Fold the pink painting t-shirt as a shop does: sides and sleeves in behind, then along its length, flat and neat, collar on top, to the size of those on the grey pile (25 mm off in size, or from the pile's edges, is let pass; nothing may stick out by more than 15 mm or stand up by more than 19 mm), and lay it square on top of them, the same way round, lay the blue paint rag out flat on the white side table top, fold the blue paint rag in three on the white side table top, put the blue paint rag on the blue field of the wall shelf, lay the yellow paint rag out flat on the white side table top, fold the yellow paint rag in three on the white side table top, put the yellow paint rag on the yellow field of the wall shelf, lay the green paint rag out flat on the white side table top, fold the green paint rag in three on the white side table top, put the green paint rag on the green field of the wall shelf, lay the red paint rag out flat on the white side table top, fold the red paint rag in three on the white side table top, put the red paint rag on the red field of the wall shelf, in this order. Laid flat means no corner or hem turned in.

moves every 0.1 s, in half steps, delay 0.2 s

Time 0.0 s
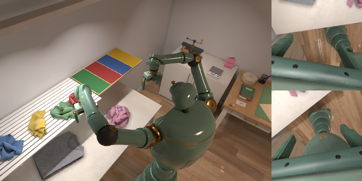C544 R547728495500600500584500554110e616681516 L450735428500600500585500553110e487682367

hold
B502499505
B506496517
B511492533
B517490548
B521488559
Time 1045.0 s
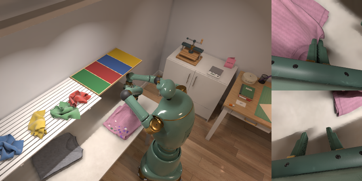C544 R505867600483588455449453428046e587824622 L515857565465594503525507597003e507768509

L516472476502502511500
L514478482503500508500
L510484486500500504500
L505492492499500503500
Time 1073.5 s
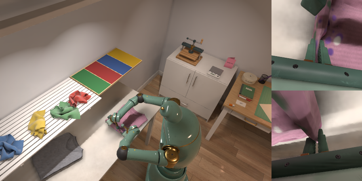C544 R467871521461584539435505424007e539817551 L505871490460583540566495575008e507797405

R492470498498504504500 L488472491496504505500
R494478499498502504500 L491480494498502504500
R499488498499500503500
hold
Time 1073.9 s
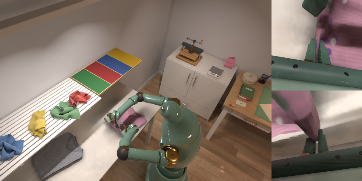C544 R465863520459583538433501426007e539814551 L501863488458582539568500573008e508790402

L500500500
hold
hold
hold
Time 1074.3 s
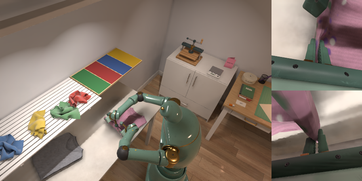C544 R465862520458583538433500426007e539813551 L501862488458582539568500573008e508790402

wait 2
R501500502 L500498500500502500500 B499500502
R500500504500502500500 L498498501 B498498504
R500498507500504500500 L498498504500502500500 B497496506
R499498510 L495498508498504501500 B496495508
R498498513500504500500 L495498508500504500500 B496494510
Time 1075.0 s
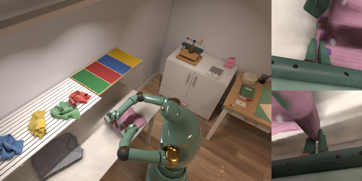C544 R465862520458583538433500426007e539814551 L501862487458582539568500573008e508790401

R498498515500506500500 L493498507501506502500 B495492512
R497498518500506500500 L491500508501506502500 B493491514
R498498520500506500500 L491498512500506500500 B493490516
R498498520501508502500 L491496512500508500500 B492489517
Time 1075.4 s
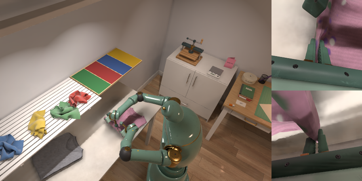C544 R465862520459583538432500426007e538813551 L500862487458582539568500573008e512791400

R498500523500508500500 L487500513500508500500 B491488519
R499498524500508500500 L490498514500508500500 B491488520
R498498523498508501500 L490498514500508500500 B491488520
R498500523500508500500 L487500513500508500500 B491487520
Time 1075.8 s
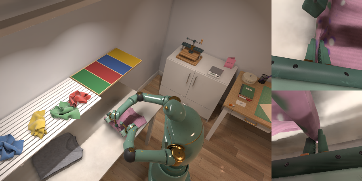C544 R465862521459583538432500426007e538813552 L501862488458582539568500573008e522792399

R496498524500508500500 L488500515500508500500 B491487521
R497498525501508502500 L488498515498508501500 B491487521
R496498524501508502500 L487498513500508500500 B491487521
R498498523500508500500 L490498514501508502500e498498508 B491488519
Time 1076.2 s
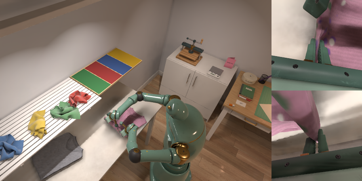C544 R465862521459583538432500426007e537813552 L501862488458582539568500573008e528792399

R497498521500508500500e500492507 L490498514501508502500 B491488518
R497498521500506500500 L490498511500508500500 B492489518
R497496518500506500500 L492498510500506500500 B493490516
R500500514500506500500 L491500508500506500500 B494491514
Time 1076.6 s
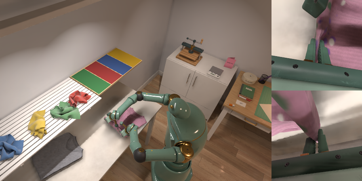C544 R465863521459583538432500426007e537813553 L501862488458582539568500573008e536792400

R500500514 L494498509500506500500 B494492512
R498498513498504501500 L495498508 B495494510
R498496508 L496498505500502500500 B497495508
R499498506500502500500 L497498502500502500500 B498497505
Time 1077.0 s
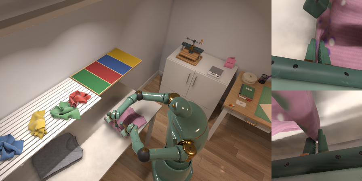C544 R465863521459583538433500426007e536812554 L501862488458582539569500573008e542793401

B498498503
hold
hold
hold
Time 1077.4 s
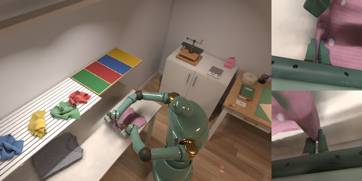C544 R465862521458583538433500426007e536812554 L501862488458582539568500573008e544793402

hold
hold
R497496502499502503500 L496498500500502500500
R489494502499504503500 L486496500498504501500
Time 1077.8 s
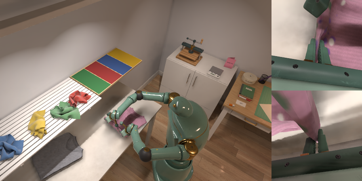C544 R465862521458583538433500426007e536812554 L501862488458582539568500573008e544793402

R480492503498506504500 L475494497499506503500
R476492503499506506500 L466490495499506503500
R473492503498506508500 L464490494499506503500
R472492504498508508500 L465490496498508504500
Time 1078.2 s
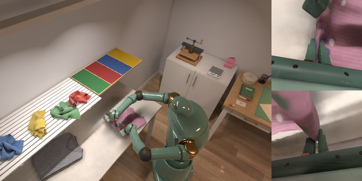C544 R463862521458582538431498428007e536812553 L498862488458582539570501571008e544793402

R471490506497508507500 L463490497498508504500
R472490504497508507500 L462490495498508504500
R472490504498508508500 L462492495499508503500
R473490503498508508500 L462492495499508503500
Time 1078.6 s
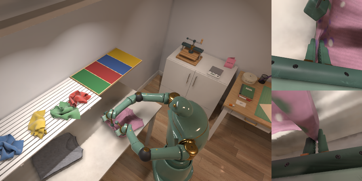C544 R455860522456581539426493433007e535811547 L488860487459582541574504567008e544795404

R472490504498508508500 L463492497499506506500
R472490504497506507500 L466492498499506506500
R478490502499504506500 L473492498499506503500
R485492502500504504500 L482494497
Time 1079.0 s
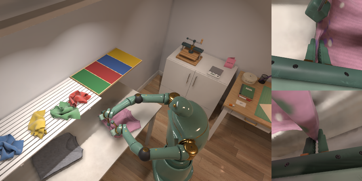C544 R449858523455579541423488437007e534810540 L480858486459581542578506563008e543799406

L492496498499502503500
hold
hold
hold
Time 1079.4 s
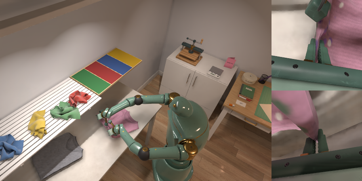C544 R446857523454578542422487439007e534810538 L476858485460581543579507561007e543800407

hold
L501498502
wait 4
R500498500e502514496
Re503524493
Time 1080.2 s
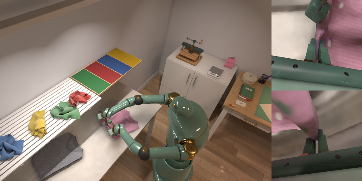C544 R446857523454578542422487439007e534810538 L476858486459581543579508561007e543800407

R502500499e505528492 L500498500
Re505526492
Re505524492
hold
